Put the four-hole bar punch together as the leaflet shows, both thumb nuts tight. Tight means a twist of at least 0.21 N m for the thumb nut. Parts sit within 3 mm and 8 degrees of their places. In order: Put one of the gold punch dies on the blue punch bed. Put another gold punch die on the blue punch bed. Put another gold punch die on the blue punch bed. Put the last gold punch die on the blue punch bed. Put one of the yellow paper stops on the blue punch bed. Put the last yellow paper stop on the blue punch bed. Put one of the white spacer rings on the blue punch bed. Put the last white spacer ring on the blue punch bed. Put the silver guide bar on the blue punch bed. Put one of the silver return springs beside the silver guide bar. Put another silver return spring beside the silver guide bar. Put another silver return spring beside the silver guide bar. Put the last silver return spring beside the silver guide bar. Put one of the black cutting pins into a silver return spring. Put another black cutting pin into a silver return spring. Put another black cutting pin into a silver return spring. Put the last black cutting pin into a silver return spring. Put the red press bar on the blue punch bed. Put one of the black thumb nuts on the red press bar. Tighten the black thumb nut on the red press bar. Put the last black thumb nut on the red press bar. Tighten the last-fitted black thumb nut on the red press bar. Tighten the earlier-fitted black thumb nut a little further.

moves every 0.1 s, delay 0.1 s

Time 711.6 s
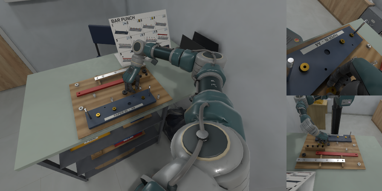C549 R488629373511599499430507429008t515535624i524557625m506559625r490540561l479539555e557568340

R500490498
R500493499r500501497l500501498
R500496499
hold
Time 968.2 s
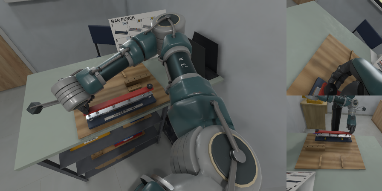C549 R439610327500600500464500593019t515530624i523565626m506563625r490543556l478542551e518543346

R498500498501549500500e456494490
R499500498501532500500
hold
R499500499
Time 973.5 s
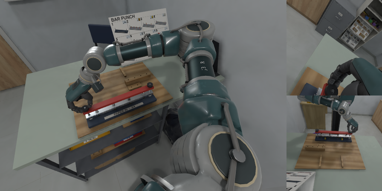C549 R439608327500600499407500462020t510529624i525563624m508566626r491540558l479540553e540547346

hold
R500499500501511500500
R500500500501526500500r500502499l500501499
R500499499500527500500
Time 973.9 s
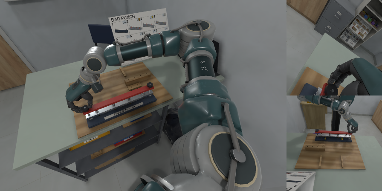C549 R439608327500600500405500467020t514529624i525563625m507565626r490541557l478541551e541546346

R500499500500516500500
hold
hold
Rt510530488
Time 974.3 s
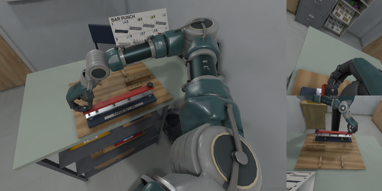C549 R439608327500600500400500491020t514529624i525563625m507566626r490543556l478542551e542545346

R500499500500509500500
R500500499500523500500e498505500
R500499499500528500500
R499499499500519500500
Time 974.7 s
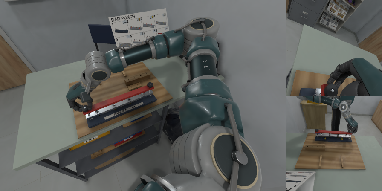C549 R439608327500600500400500505019t514529624i525563625m506565626r490543556l478542551e542545346

hold
Rt511530488i496488496
hold
R500499500500507500500
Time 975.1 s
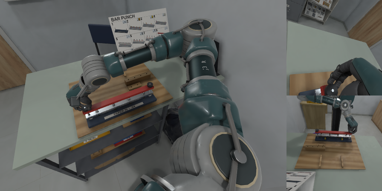C549 R439608327500600500402500521019t514529624i525563625m506565626r490543556l478542551e541546346

R500500500500522499500
R500500499500529500500
R500500499501520500500
hold
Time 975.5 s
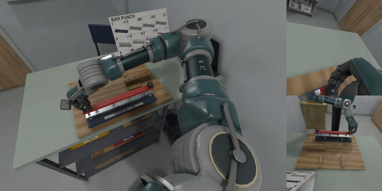C549 R439608327500600500410500543020t514529624i525563625m506565626r490543556l478542551e538546347

hold
R500500500500515499500t513531487
R500500500500527500500
R500500499500522500500
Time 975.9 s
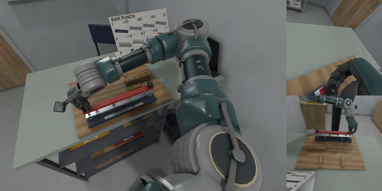C549 R439608327500600500416500554020t514529624i525564625m506564625r490543556l478542551e535546347

Ri497486495m499485493
hold
hold
R499500498500515499500e485497501
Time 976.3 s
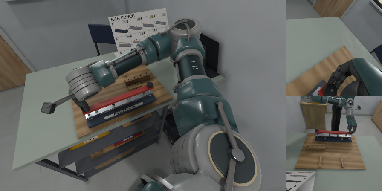C549 R439608327500600500427499569019t513529624i523564625m507563625r490543556l478542551e531546347

R499500498500526499500
R499500497500521500500t515531487
Rt518532487
hold
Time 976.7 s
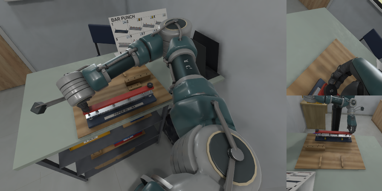C549 R439608327500600500445500583019t510529624i523564625m507563625r490543556l478542551e524546347

hold
R499500497500514499500t520532486
R499500497500524499500e475497499
R498500497500519500500
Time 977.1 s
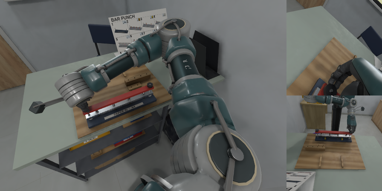C549 R439608327500600500451499587019t510529624i524564625m506562625r490543556l478542551e521546347

Ri498484494m499491496
hold
hold
R495499496499500500500t510516496i499492498m500497499
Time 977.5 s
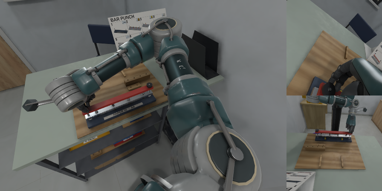C549 R439609327500600501466499594015t511531623i523565625m505557623r490543556l478542551e516545347

R495499496499499500500t500499500i499500500m501501500
R495499496499494500500i500501500m501501500
R496499496500486500500t502499500i500502500m501502500
R498500496499469500500t503499500i500502500m500502500
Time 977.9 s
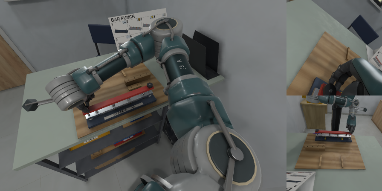C549 R439608327500600500462500592020t508528623i523566625m506560624r490543556l478542551e517545347

R499500496499453500500t504499500i500503500m500502500e549502500
R499499496499447500500t505492500i500508500m501511500r500500503l500498503e551501498
R500499497500448500500t505491500m501513500r500499504l500499503e544498496
R501500498500452501500i501504500m501513500r500498507l501498506
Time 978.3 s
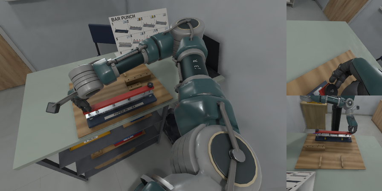C549 R439608327501600500415501552032t513523624i523572625m506568624r490542557l478541552e533546347

R501500499499457501500t501498501m500505501l500499504
R500499499499461501500m500499501r500500504l500500503
R500499500499462501500r500500502l500500502
R500499499499462501500t500501500r500500502
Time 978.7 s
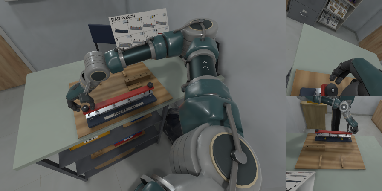C549 R439608327501600500400501494041t515518625i524574625m506575625r490541564l478540557e542546346

R499499499499463501500e493516503
R499499498500473501500r500500502l501500501
R500500498500487500500
hold
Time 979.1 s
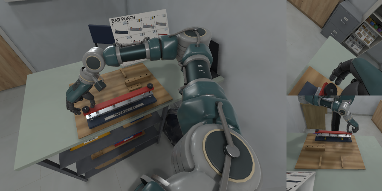C549 R439610327500600500412500452040t515519624i524574625m506574625r490541566l479540559e540551346

Rl500499501
Rt500501500i500499500m500499500
Rt500505500i500495500m500495500
hold
R500499499t500505500i500496500m500495500
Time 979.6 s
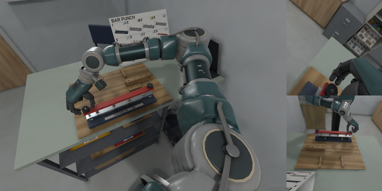C549 R439610327500600500413500451037t515521624i524573625m506572625r490541566l479539560e539552346

Rt500504500i500496500m500495500
Rt500504500i500496500m500495500
Rt500504500i500496500m500495500
Rt500505500i500495500m500500499
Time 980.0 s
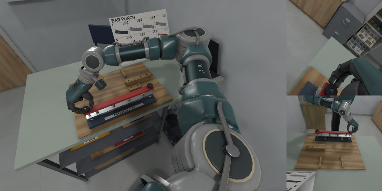C549 R439609327500600500413500451026t515526624i524567625m506567626r490541566l479539560e539552346

Rt500503499i499499500m500498499
Rt501514496i499494498m500492497r500500498l500500498
Rt502522492i498490496m499487495r500500497l501500497
R500499499500511500500t502521493
R500499499500526500500t502521493i498490497r500500497l501501497
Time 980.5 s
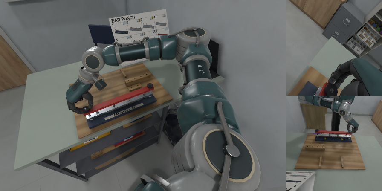C549 R439610327501600500412500452021t515529624i524565625m506565625r490541564l479539557e539552346

R501499499501535500500t503523492i498489497m500487495r500500497
R500499499501527500500t505526491i498487497m500486495l501500498
R500499500500513500500t508528489i497485495m500484493r500500497l500500498
R500499499t510528489m500485494l500500498
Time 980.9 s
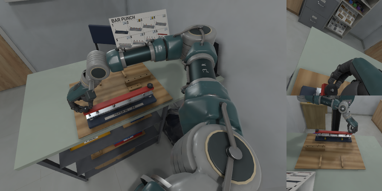C549 R439610327500600500401500489019t510530624i524564625m506564625r490541561l479540555e543550346

Rt511529489r500500497l500500498
R500499499501501500500r500501497l500501498
R500499498501509500500
R501499498500521500500t510526490i497487496m498487495
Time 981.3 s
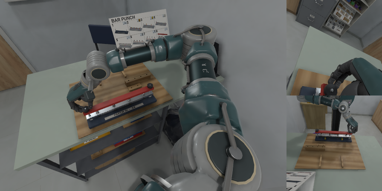C549 R439609327500600500400500491019t511530624i524564625m507564625r490541558l479540552e543550346

R501499498500520500500t505512497i499494499m499494498
Rt501499500i500501500m500500499r500499501l500499501
R500499499500503500500t502498501i500501500m501501500
R500500498500502500500t503498501i500502500m501501500
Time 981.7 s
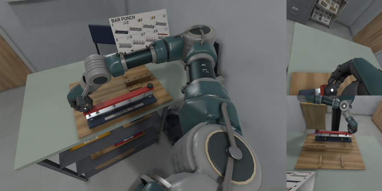C549 R439609327500600500401500512021t508529623i525565625m507566625r491541558l478540552e543550346

R500500498t502498500i500502500m500501500
R500499498t502496500i500504500m500503500e501497500
R500492498500499500500t504489500i500509500m499510500r500500502l500500503e500493499
R501483498501497500500t504490500i499508500m499510500r499501504
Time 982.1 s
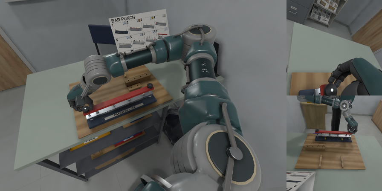C549 R439609327500600500401500513028t511526624i525569625m507568625r491540558l478540553e542549346

R511480503501489499500m499506500r499501504
R525483511500480499500t502498500r500500504l500500502
R536487519499473500500r500500502
R542491522500470500500r500500502l501500502
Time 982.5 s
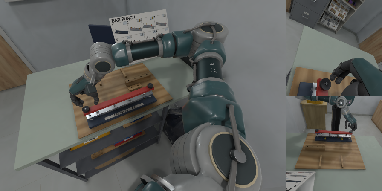C549 R446602330501600500400501493044t514517624i524576625m506576625r490541563l478540556e549547344

R545494523500468500500r500500502
R547497524500466500500l500500502
R549498525499464500500l500500502
R551499525499463499500r500499501
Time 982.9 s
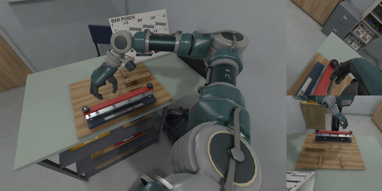C549 R465600340500600501414500449044t515517624i524576625m506576625r490541565l478539558e562551339

R552500526500463499500
R552501526500464499500
R551502525500464499500e499498499
R550504524500464499500
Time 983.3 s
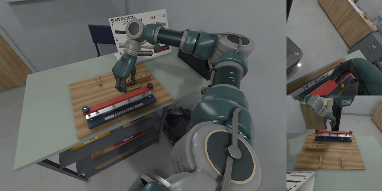C549 R486600351499600501451500413044t515517624i524576625m506576625r490540566l478539559e566553337

R546505523500467499500
R540508519500471498500
R531509514500477498500
R521509509501485498500
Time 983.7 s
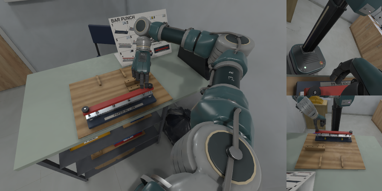C549 R504603360499600500494500400044t515517624i524576625m506576625r490540566l478539559e566552337

R512507505501492498500
hold
R502501499500499499500
hold
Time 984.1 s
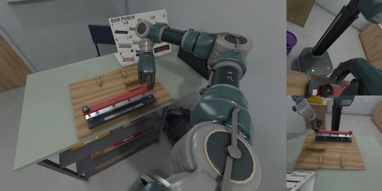C549 R508605362500600500504500400044t515517624i524576625m506576625r490540566l478539559e565553337

hold
R500504498
R501508497t500503500i500497500m500497500
R501510497t500504500i500498500m500498500
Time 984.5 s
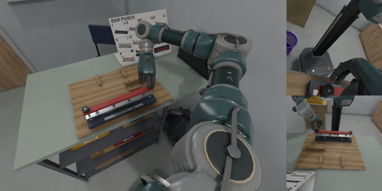C549 R508606362500600500505500400044t515517624i524576625m506576625r490540566l478539559e565553337

R500509498t501512498i500494499m500494498r500501498l501500498
Rt500503500i500496500m500496500r500501500l501500500
Rt500503500i500496500m500495500
R500499498t500501501i500497501m500497501r500500501
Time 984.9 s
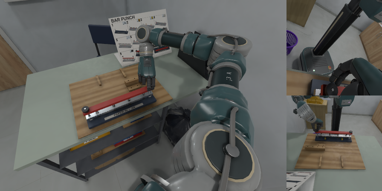C549 R508609362501600500505500400031t515525624i524570625m506571625r490541565l479539559e565554337

Ri500496500m500495500
Rt500503500i500495500m500495500
Rt500504500i500494500m500498500
Ri500499500m500501500
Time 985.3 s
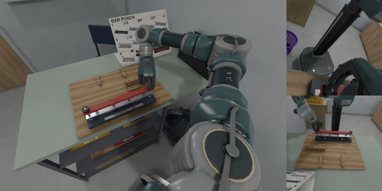C549 R508609362500600500505500400025t515527624i524567626m506567626r490540566l479539559e566554337

Rt500501500i500497499m500498499
Rt501513496i499492497m500491497r500500498l500500499
R500499499500502500500t502523492i498485496m500486495r500500497l500500497
R501499499501517500500t503528489i497483495m499484494
R501499499501533501500r500500497
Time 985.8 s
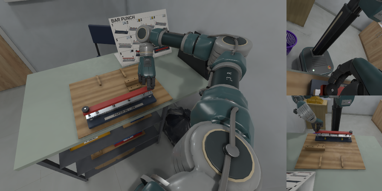C549 R508609362501600500501500400021t515529624i524566626m506565625r490540564l479540557e566554337

R501499499501541501500t504528489i497482494m499484493r500500497l500500498
R500499499500543501500l501501498
R500499499500543500500t507528489r500500497l501501498
R500499499500540500500i497483494l500501498
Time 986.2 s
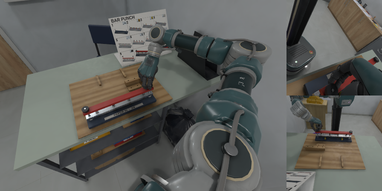C549 R508610362500600500446500416020t512530624i524565626m506565625r490540561l479540555e575555331

R500499499500526501500t508528489r500501497l500500498
R500499499501511501500
Rt509528489r500501498l500501498
hold
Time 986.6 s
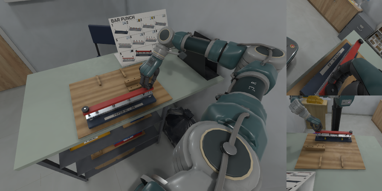C549 R508610362500600500423500436019t512530624i524565625m506565625r491541558l479540553e583555325

R500499500500504500500
R500499499500523500500t509528489m500485494r499501499
R500499499501541500500
R500499499501533501500
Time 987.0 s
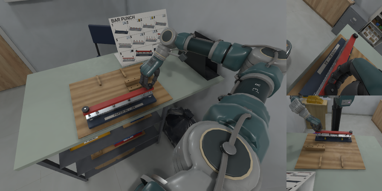C549 R508610362501600500412501453019t514530624i524565625m506564625r490542557l478542551e585555323

R500499499
hold
R500499499500501500500
Rt509529488r500501499
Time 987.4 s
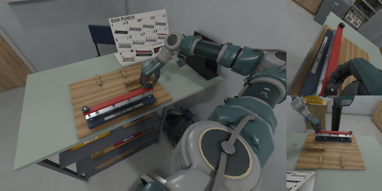C549 R508609362500600500404500472020t514529624i524565625m506564625r490542556l478542551e590555317

hold
R500499499500503500500
R500500499500519500500
R501500498500535500500
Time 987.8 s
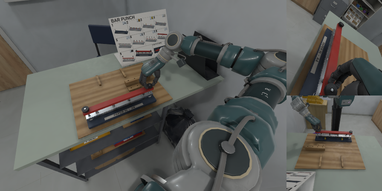C549 R508610362500600500403500476019t515529624i524565626m506564625r490543556l478542551e591555317

R501500498501543500500
R500500498500542500500
R500499498500529500500e509498487
hold
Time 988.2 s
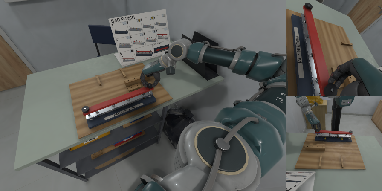C549 R508610362500600500405500532019t514530624i524565626m506564625r490543556l478542551e597552309

hold
hold
R500500499500517500500
R500500498500533500500
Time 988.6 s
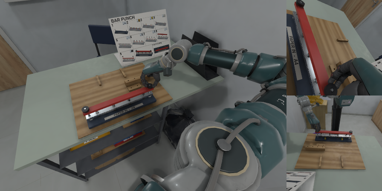C549 R508610362500600500408500539019t514530624i524565625m506564625r490543556l478542551e598553307

R500500498500539500500e502499497
R500500498500540500500t510529488i497482494
R499500499500534500500
R499500499501519500500
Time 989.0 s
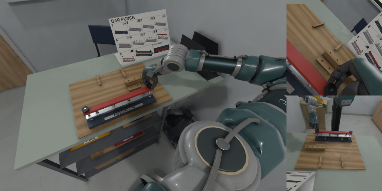C549 R508610362500600500441500581019t514530624i525565626m506564625r490543556l478542551e598552306

hold
hold
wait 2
Rt512530488
R499500500
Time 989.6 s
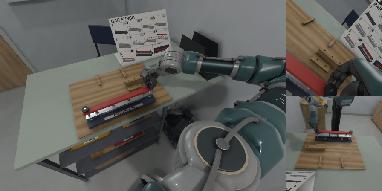C549 R508610362500600501449499586019t514530624i525564626m506564625r490543556l478542551e597552308

hold
hold
hold
hold
R499501499499522500500e493508512
